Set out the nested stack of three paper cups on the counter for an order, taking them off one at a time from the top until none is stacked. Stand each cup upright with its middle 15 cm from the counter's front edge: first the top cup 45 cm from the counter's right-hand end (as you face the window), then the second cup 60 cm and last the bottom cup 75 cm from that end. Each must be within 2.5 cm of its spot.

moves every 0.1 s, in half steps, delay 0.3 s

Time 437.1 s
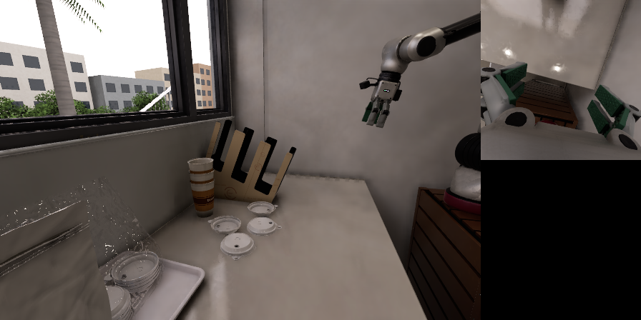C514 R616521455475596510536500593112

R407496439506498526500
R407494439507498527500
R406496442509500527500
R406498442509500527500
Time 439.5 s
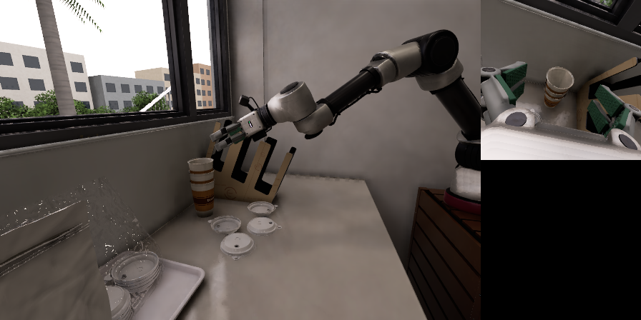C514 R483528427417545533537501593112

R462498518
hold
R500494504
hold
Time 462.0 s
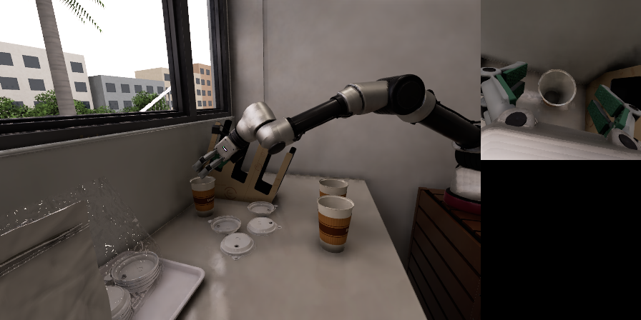C514 R471552434429564528537501593111

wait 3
R492514506
R481532512
R478542514
R479538511
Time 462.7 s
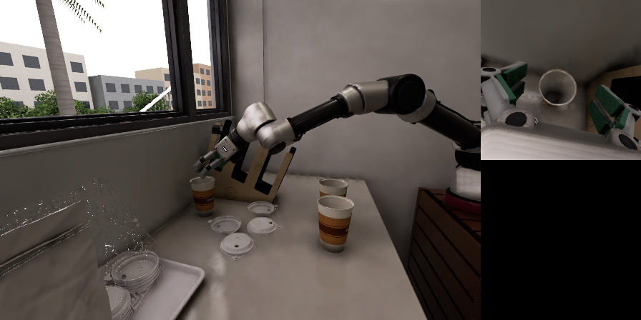C514 R471552434429564528537501593111

R482532510
R488522507
R494508502
hold
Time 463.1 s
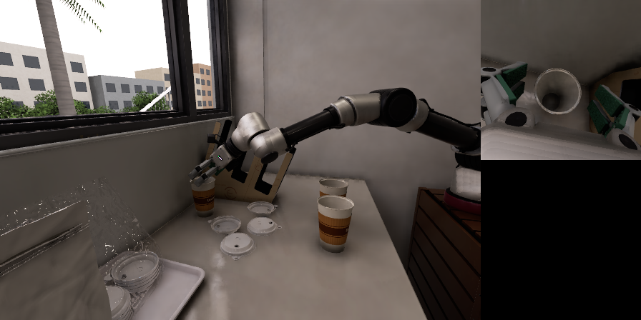C514 R466560436429565528537501593111

R503498501
hold
R503496501
hold
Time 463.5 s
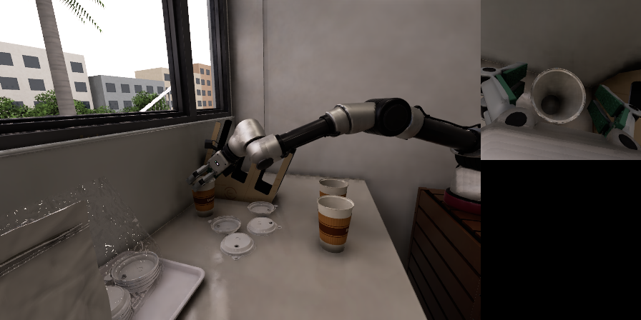C514 R464563437429564528537501593111

R503496501500498500464
hold
hold
R504496498
hold
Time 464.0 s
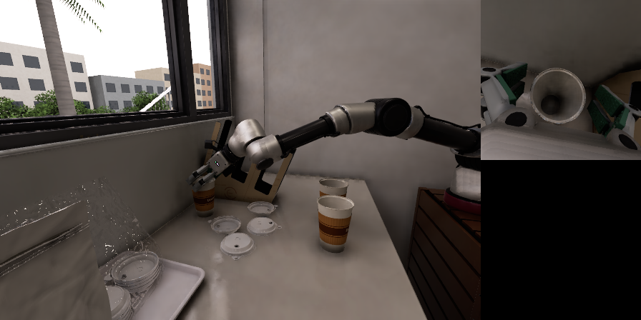C514 R464563437429564528537501593111

hold
hold
hold
R503490501
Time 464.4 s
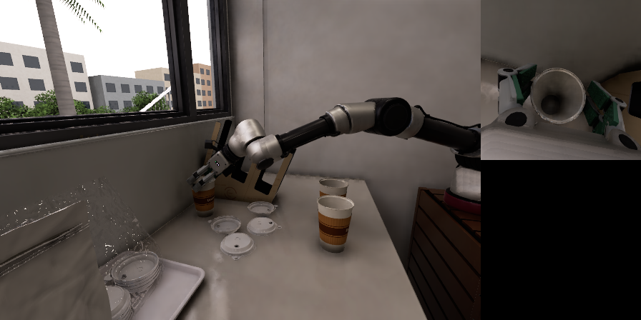C514 R464563437429564527537501593082

R503480501500500500497
R503466501
R504456500500500500496
R504460500500500500509
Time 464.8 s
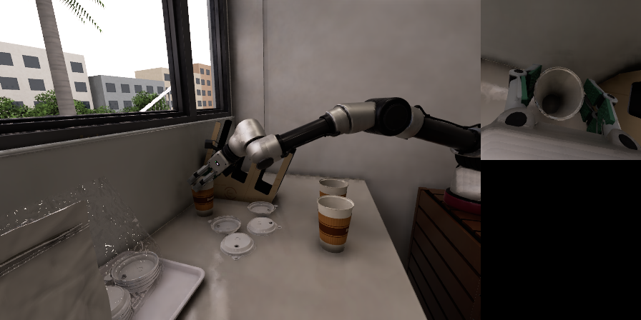C514 R464563437429564528537501593076

hold
hold
hold
hold
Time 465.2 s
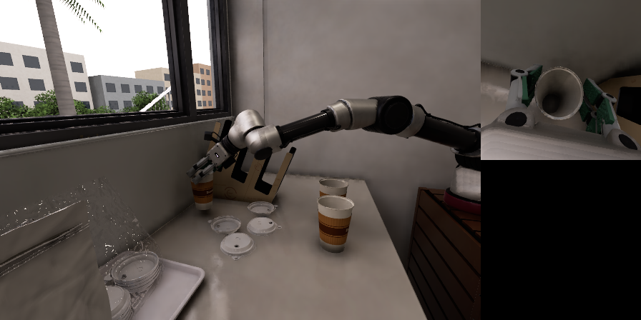C514 R464556437429564527536501593074

hold
hold
R517476484
R533460465
R553460441501502502500
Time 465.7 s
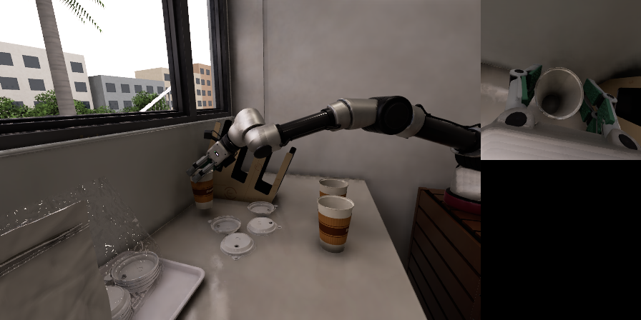C514 R464556437429565527537501593075

R568482428500504500500
R575492416
R577496416500504500500
R577498416499506498500
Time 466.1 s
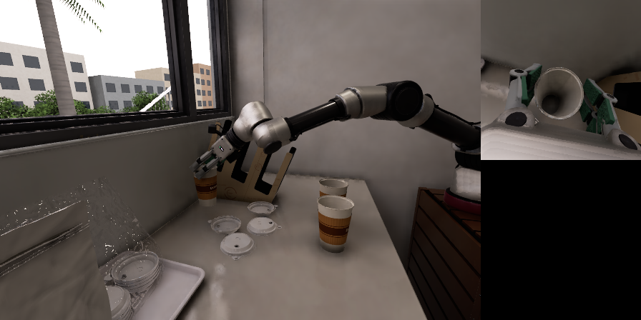C514 R470550430429564528537501593075

R577496416497506499500
R575496416497506499500
R575496416500506500500
R574498417499506498500
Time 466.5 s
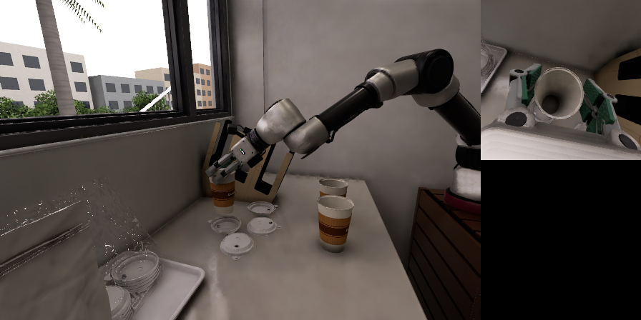C514 R486550412429564531540501592075

R574498417499506498500
R575496416499508498500
R575498416500508500500
R575498414500506500500
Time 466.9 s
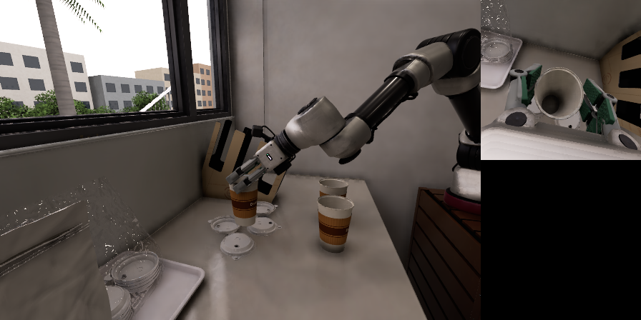C514 R502550394430564533544501590075

R573498415501506497500
R573498415501506497500
R574504417499506498500
R574514419500506500500
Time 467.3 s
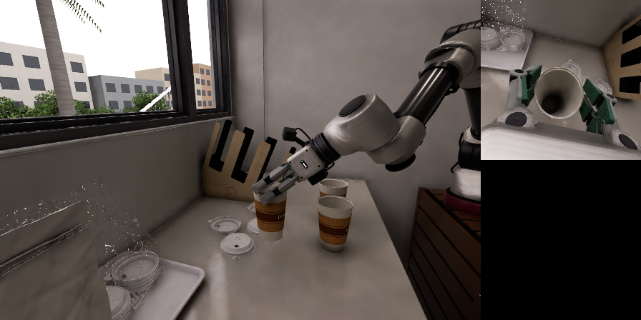C514 R517550376432564536548502588075

R572524422
R557538435499502498500
R541546453499502498500
R523546473
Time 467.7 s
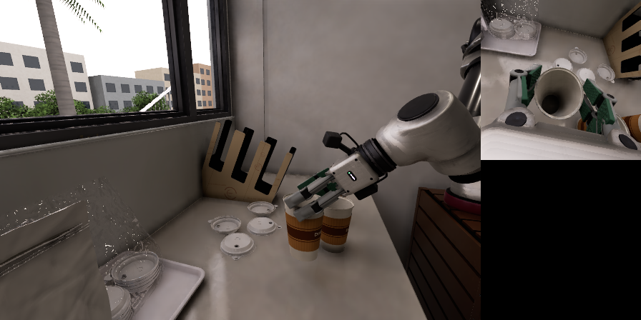C514 R533551359433564539551501586075

R511538489
R504520500
hold
hold
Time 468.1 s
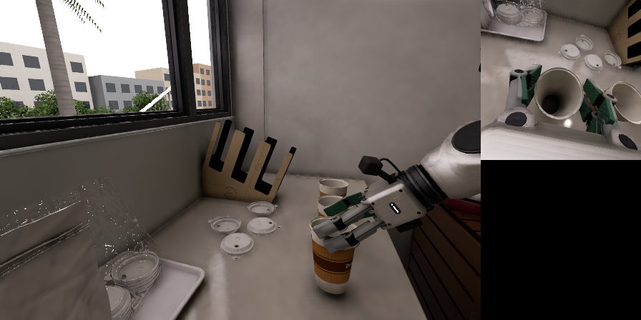C514 R542561348434564540552501585075

hold
R501498502500500500536
hold
hold
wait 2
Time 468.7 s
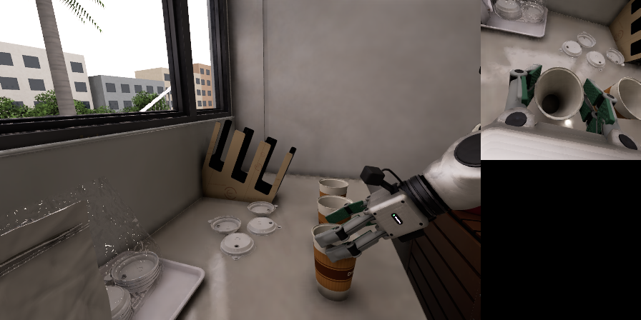C514 R542563347434564540552501585076

hold
hold
hold
R503478501
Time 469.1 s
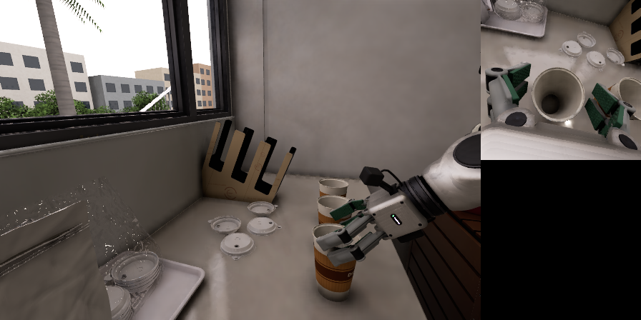C514 R542564347434564540552501585112

R503444501
R509414496
R521398489
R533404480
R540420477
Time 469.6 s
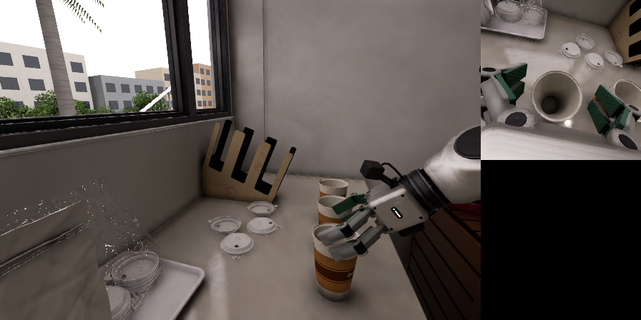C514 R542559347434564540552501585112

R532448482
R516474491
hold
hold
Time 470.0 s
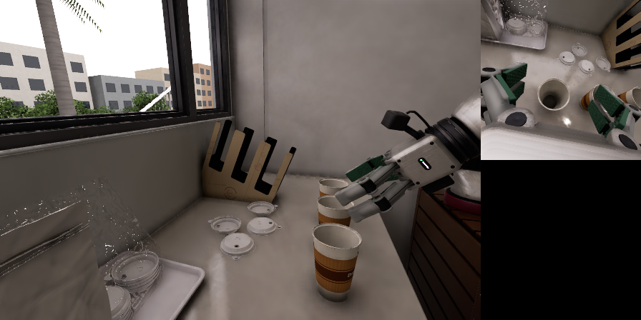C514 R548540344434564539552501585112

R503496503
hold
hold
hold
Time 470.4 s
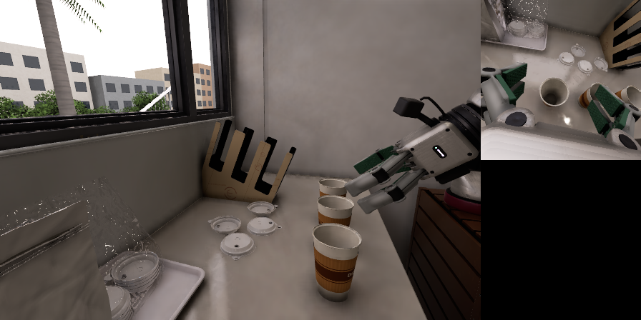C514 R550537343434564540552501585112

hold
hold
hold
hold
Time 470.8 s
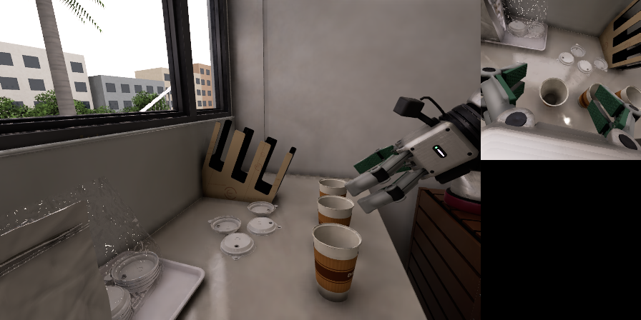C514 R550537343434564540552501585112

hold
hold
hold
hold
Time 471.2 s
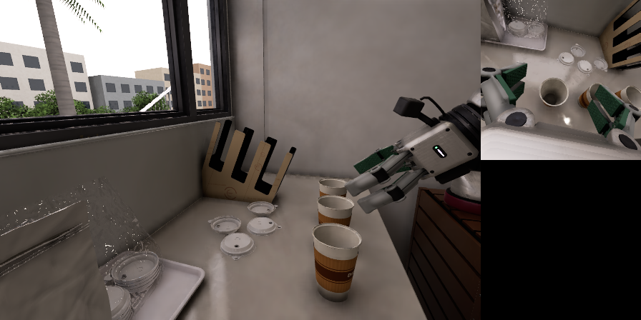C514 R550537343434564540552501585112

done
